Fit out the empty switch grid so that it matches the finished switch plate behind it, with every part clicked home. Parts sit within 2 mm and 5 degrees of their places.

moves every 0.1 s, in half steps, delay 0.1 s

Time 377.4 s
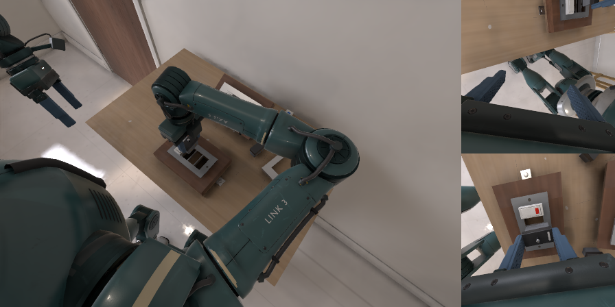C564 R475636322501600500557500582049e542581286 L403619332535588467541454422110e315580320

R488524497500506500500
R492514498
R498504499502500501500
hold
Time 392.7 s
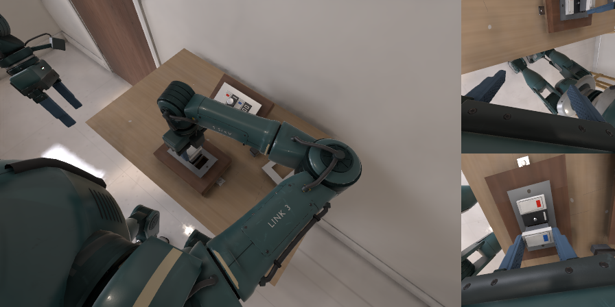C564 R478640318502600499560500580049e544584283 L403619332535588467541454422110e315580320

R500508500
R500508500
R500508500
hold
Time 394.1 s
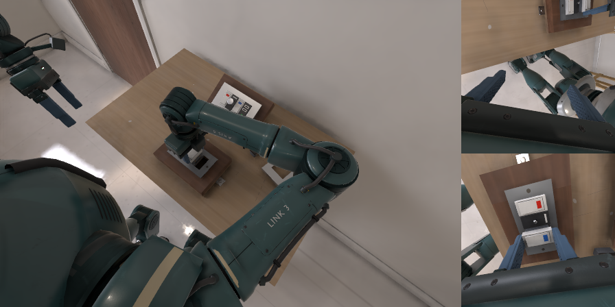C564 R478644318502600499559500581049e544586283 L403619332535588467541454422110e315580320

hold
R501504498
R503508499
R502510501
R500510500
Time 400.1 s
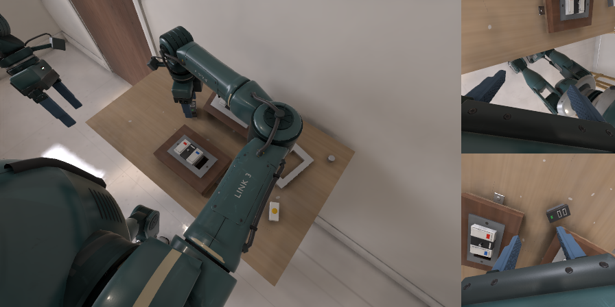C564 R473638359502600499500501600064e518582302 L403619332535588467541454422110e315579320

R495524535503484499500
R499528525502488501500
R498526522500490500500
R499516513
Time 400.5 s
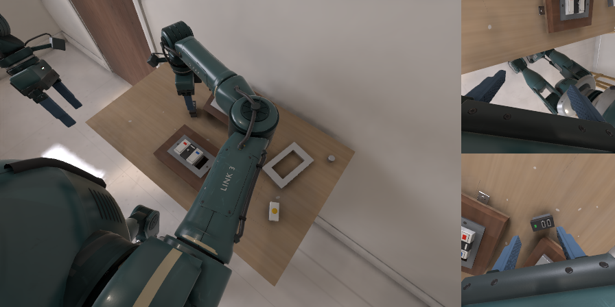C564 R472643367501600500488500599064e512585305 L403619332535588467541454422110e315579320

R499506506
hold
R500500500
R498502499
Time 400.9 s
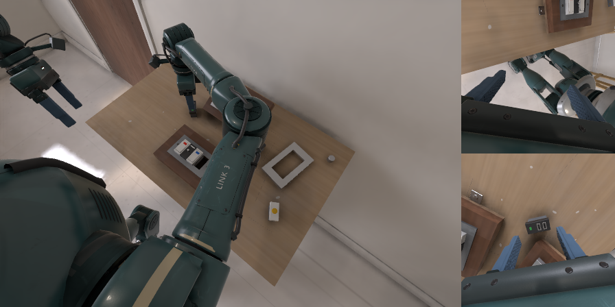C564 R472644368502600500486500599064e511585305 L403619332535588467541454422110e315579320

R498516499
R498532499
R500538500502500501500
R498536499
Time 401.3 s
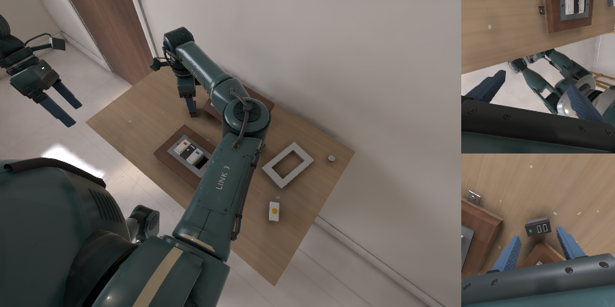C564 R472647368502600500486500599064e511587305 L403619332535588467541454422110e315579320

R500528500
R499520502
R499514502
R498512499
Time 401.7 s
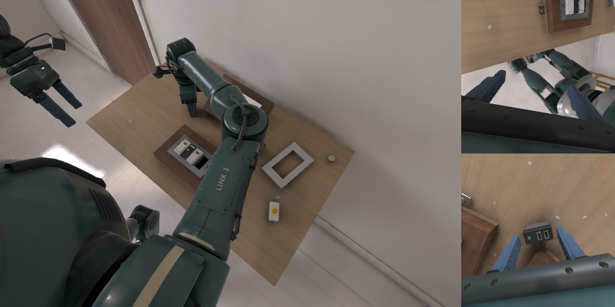C564 R472654368501600501486499599064e510590305 L403619332535588467541454422110e315579320

hold
hold
R502500501500500500460
R502500501500500500460
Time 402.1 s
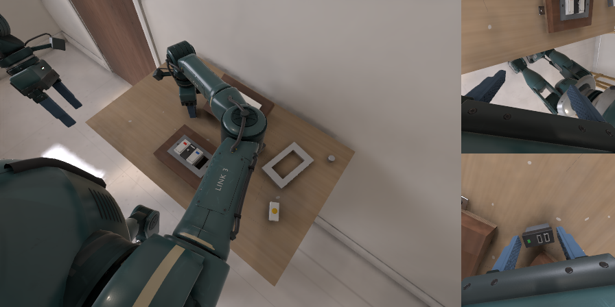C564 R472655368501600501486499599064e510591305 L403619332535588467541454422110e315579320

R500500500500500500460
R498500499500500500460
R500500500500500500490
R500500500500500500490
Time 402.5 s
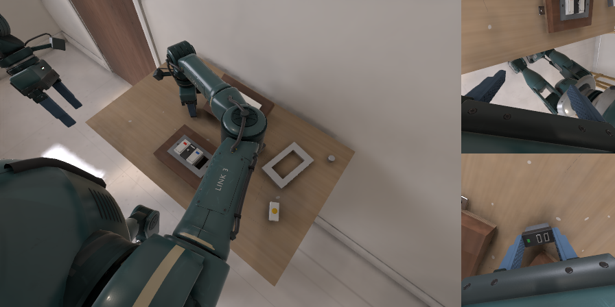C564 R472655368501600501486499599049e510591305 L403619332535588467541454422110e315579320

R500500500500500500490
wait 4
R498470499
R499442495
R504430479500508500500
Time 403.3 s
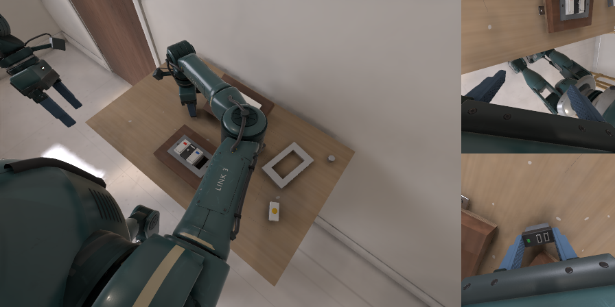C564 R471653368501600501486499599049e511590305 L403619332535588467541454422110e315579320

R511436460498516499500
R513436452500518500500
R513438447500520500500
R517462430498526499500
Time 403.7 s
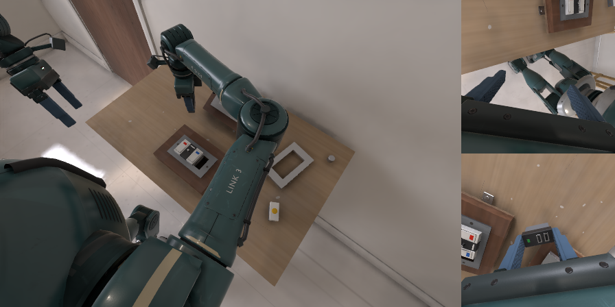C564 R473637360502600502497498600049e522581301 L403619332535587467541454422110e315579320

R520488414497534501500
R521500405499538502500
R522500403499540502500
R522500403498540499500
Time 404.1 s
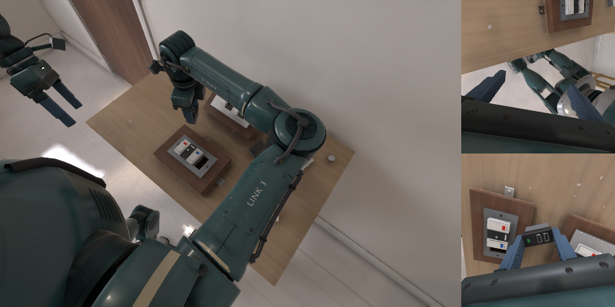C564 R477634341502600501522499598049e536580291 L403619332535587467541454422110e315579320

R521502405498540499500
R521502405497538501500
R520502409497536501500e545494450
R515510437497526501500
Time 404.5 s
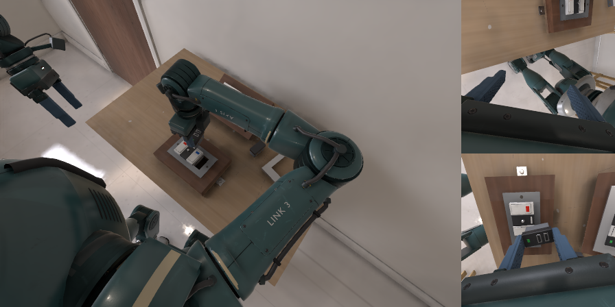C564 R482634321502600500548499587049e547580280 L403619332535587467541454422110e315580320

R507520469500516500500
R503528488498510499500
R502524489500508500500
R501514494
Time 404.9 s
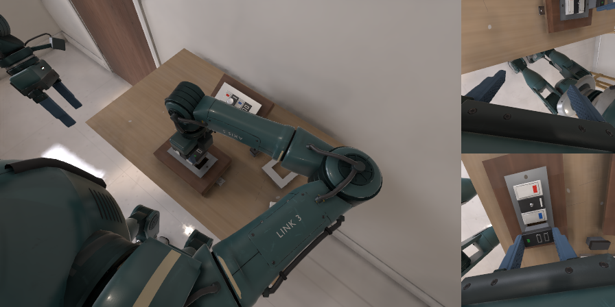C564 R483638314502600499559499581049e549582277 L403619332535587467541454422110e315580320

hold
hold
hold
R498510499
R498518499
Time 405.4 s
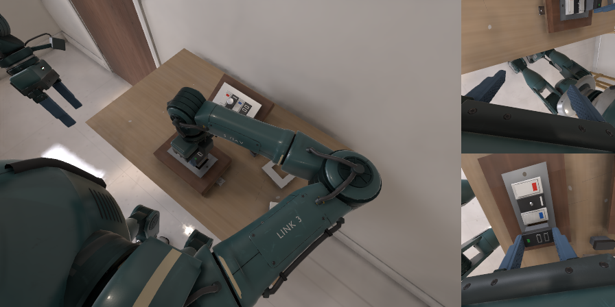C564 R483639314502600500560499580049e549582277 L403619332535588467541454422110e315580320

R500516500
R500510500
R500508500
R500508500
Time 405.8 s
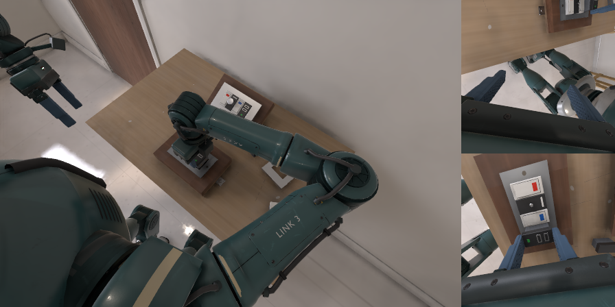C564 R483642314502600500560499580049e549584277 L403619332535588467541454422110e315580320

hold
hold
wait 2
R502500501
R502502501
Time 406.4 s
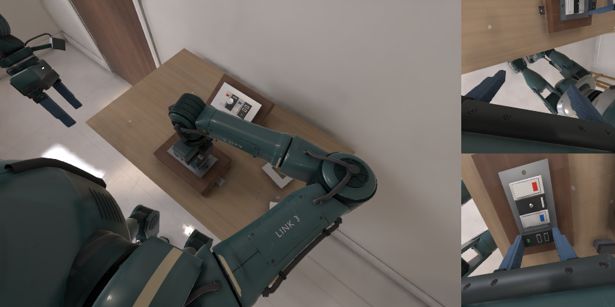C564 R483643314502600500559499580049e549585277 L403619332535588467541454422110e315580320

R500504500
R500506500
R500506500
hold
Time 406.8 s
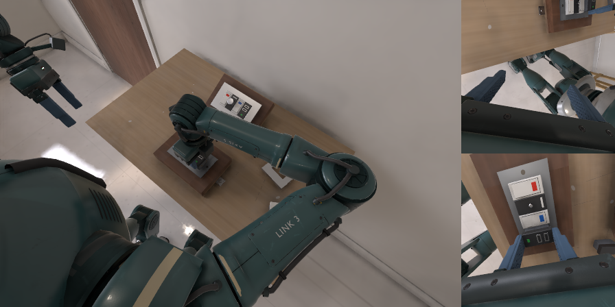C564 R483644314502600500559499580049e549585277 L403619332535588467541454422110e315580320

hold
hold
R500504500
R500508500
R498512499
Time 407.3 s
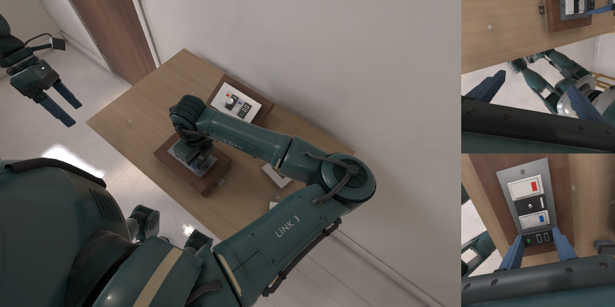C564 R483645314502600500560499580049e549586277 L403619332535588467541454422110e315580320

R498512499
R500512500
R500514500
R500514500
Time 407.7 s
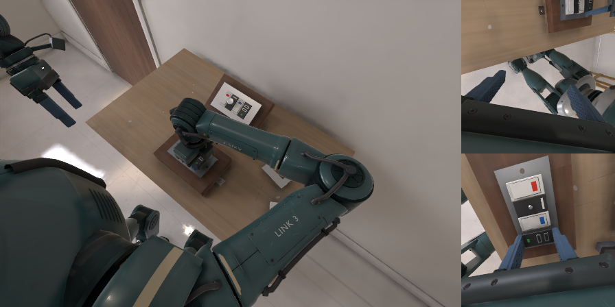C564 R483647314502600500559499580049e549587277 L403619332535588467541454422110e315580320

R500514500
R500516500
R500518500
hold
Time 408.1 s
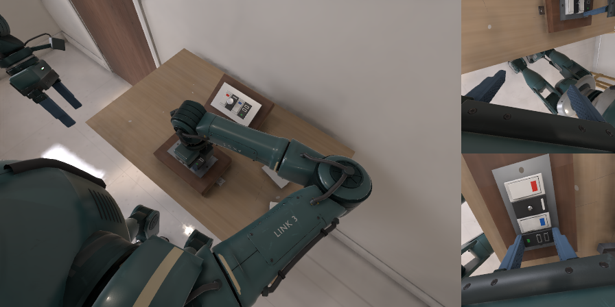C564 R483649314502600500559499580049e548588277 L403619332535588467541454422110e315580320

R500510500
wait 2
R500510500
R500514500
R500516500
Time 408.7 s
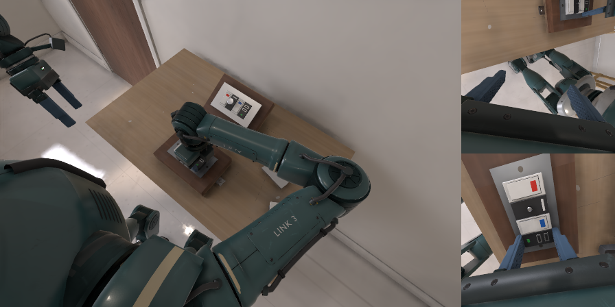C564 R483650314502600500559499580049e548588277 L403618332535588467541454422110e315580320

R500518500
R500522500
R500524500
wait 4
R500520500
R500516500
R500512500
R500508500
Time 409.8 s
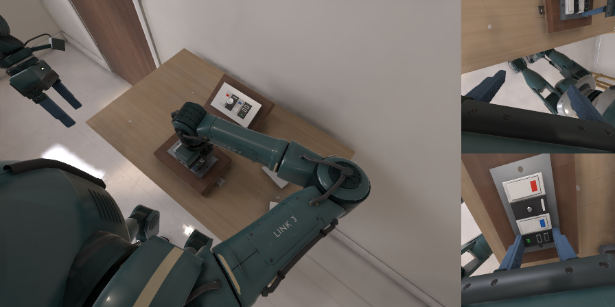C564 R483650314502600500559499580049e548588277 L403619332535588467541454422110e315580320

R500504500
R500500500
R500496500
R500492500
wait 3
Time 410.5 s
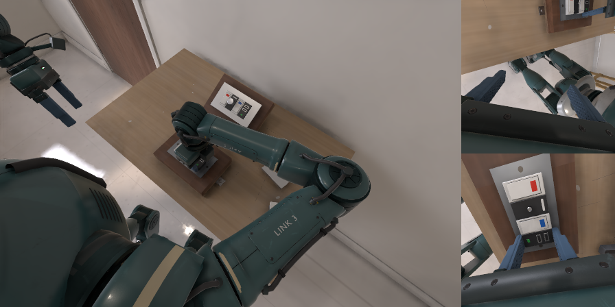C564 R483650314502600500559499580049e549588277 L403618333535588467541454422110e315580320

R500494500500500500515
hold
hold
hold
R500488500498500499540
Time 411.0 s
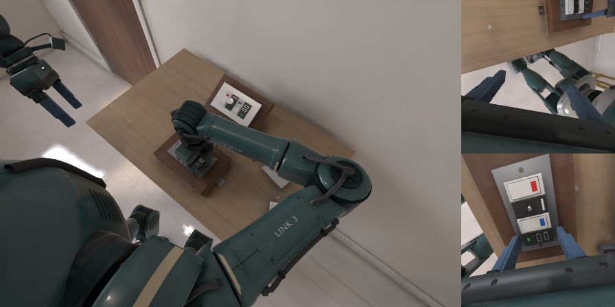C564 R483649314502600500559499580064e549588277 L403618332535588467541454422110e315580320

R500462500
R500456500
R500476500
hold
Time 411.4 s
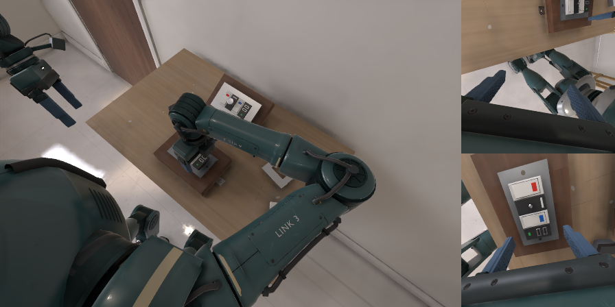C564 R483643314502600499559499580091e549585277 L403619332535588467541454422110e315580320

hold
hold
R525490501500486500500
R553482502500470500500
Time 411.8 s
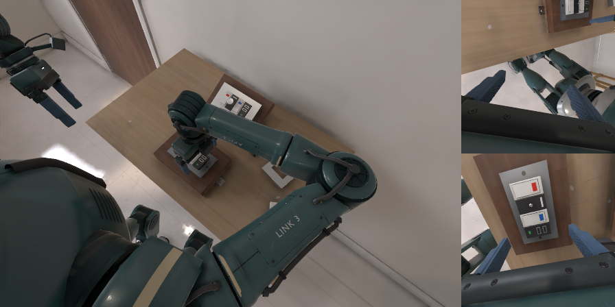C564 R483642314502600499559499580104e549584277 L403619332535588467541454422110e315580320

R566488503500462500500
R566500503500462500500
R565504505500464500500
R568504504500462500500
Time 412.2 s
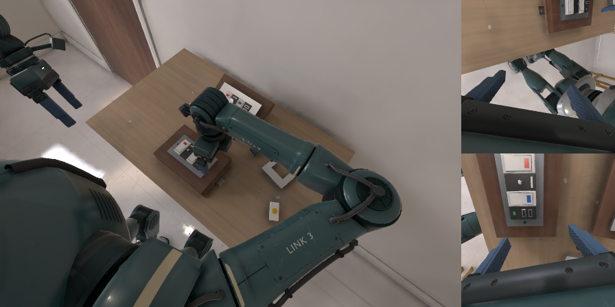C564 R496640314502600500538499593104e554583268 L403619332535587467541454422110e315580320

R566504503500462500500
R566504503500462500500e515494460
R565504505500462500500e513492463
R565504505500464500500
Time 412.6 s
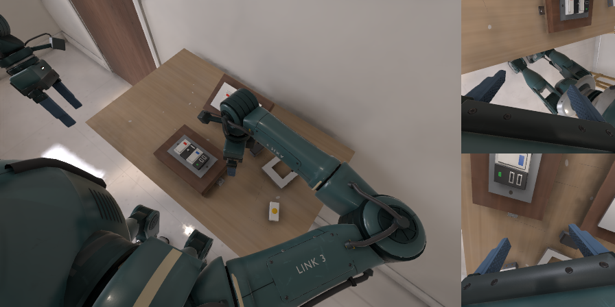C564 R512641315502600500507500600104e559582256 L403618332535587467541454422110e315580320

R566504503500464500500
R566504503500462500500
R565504505498462499500
R565506505499462497500
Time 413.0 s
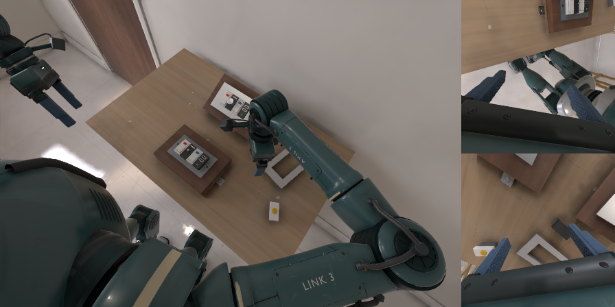C564 R526642316501600501480500598104e561582249 L403619332535588467541454422110e315580320

R565506505501462498500
R566504503500462500500
R565504505500462500500
R562506505500464500500
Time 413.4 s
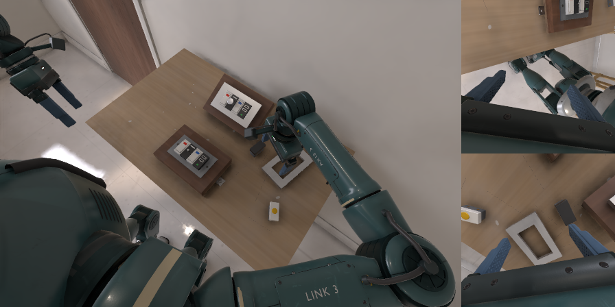C564 R539642316501600501457500590104e562582246 L403619332535588467541454422110e315580320

R549516504500472500500
R531526503500482500500
R522532502501486498500
R521530501501486498500
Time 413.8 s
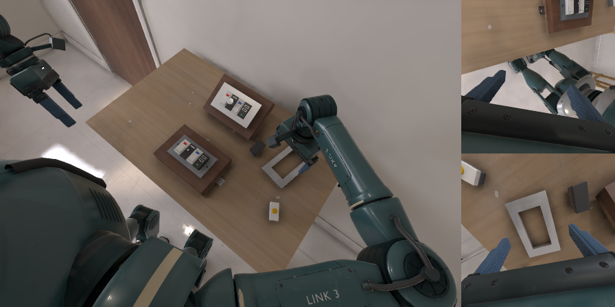C564 R550647317501600501438500578104e562584244 L403619332535588467541454422110e315580320

R514518499
R504506500
R499500502500500500500
hold
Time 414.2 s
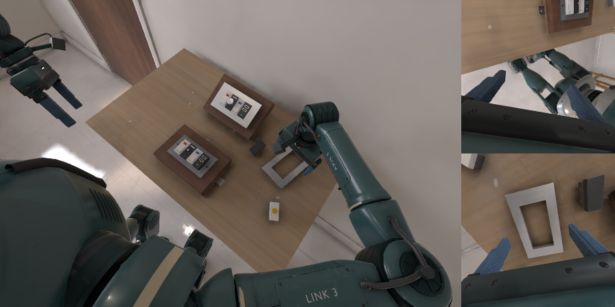C564 R552650317501600501434500575104e562584244 L403619332535588467541454422110e315580320

R500502500
R500514500
R498530499
R498538499e499504506
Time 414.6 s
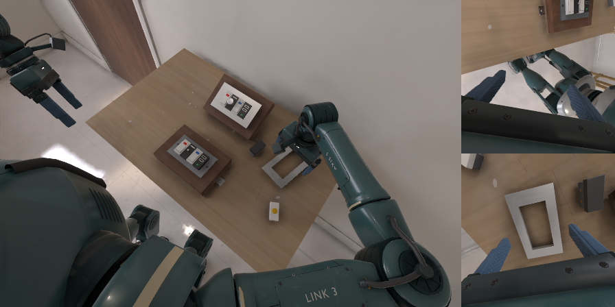C564 R552652317501600501434500575104e562585245 L403619332535588467541454422110e315580320

R500536500
R502526501
R501518498
R500514500500498500500
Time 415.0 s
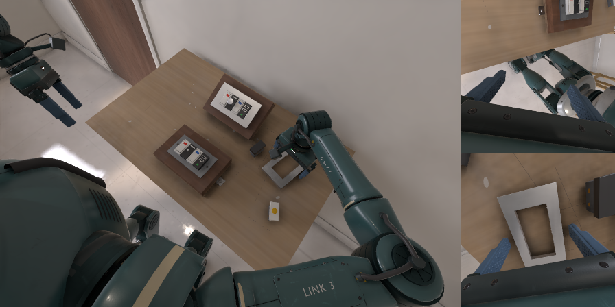C564 R552659317501600501434500575104e562586246 L403619332535588467541454422110e315580320

R500512500
R500508500
hold
hold
